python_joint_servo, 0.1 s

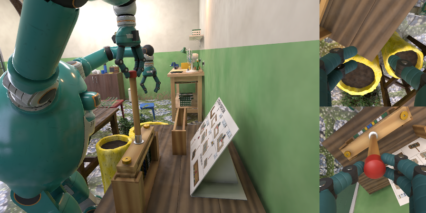R joints 145 76 -90 117 132 -94 33, 329 -161 443, 0 0 -100, 79 62 0, 22, tips 0 -19 145, 12 20 147, -12 20 146. L joints 107 83 -82 105 -74 88 -127, 465 304 283, 0 -1 -100, -99 -16 0, 45, tips 0 32 145, 12 -31 147, -12 -31 147. Torso joints 456. Base. Camera 290 -819 504, 19 94 -28, 98 -21 -6
right.servo_j([2.532, 1.320, -1.562, 2.048, 2.309, -1.649, 0.581])
right.gripper.move(0.022)
right.move_thumb(0.000, -0.019, 0.145)
right.move_index(0.012, 0.020, 0.147)
right.move_middle(-0.012, 0.020, 0.146)
left.servo_j([1.863, 1.457, -1.429, 1.824, -1.293, 1.536, -2.211])
left.gripper.move(0.045)
left.move_thumb(0.000, 0.032, 0.145)
left.move_index(0.012, -0.031, 0.147)
left.move_middle(-0.012, -0.031, 0.147)
torso.move(0.456)
base.move(0.000, 0.000, 0.000)

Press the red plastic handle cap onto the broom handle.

right.gripper.move(0.005)
right.move_thumb(0.000, 0.014, 0.126)
right.move_index(0.012, -0.006, 0.135)
right.move_middle(-0.012, -0.006, 0.134)
